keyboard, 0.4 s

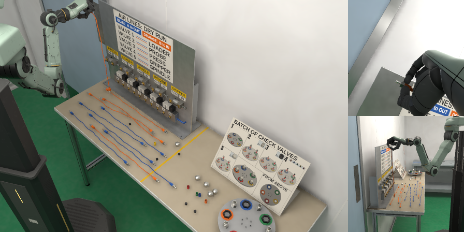R -449 899 1739, 48 65 59, 57 -74 36, 0, tips 23 41 129, 26 66 131, 8 55 75, -13 52 67. Base. Camera 1464, 0 70 71, 100 0 0

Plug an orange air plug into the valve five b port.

-
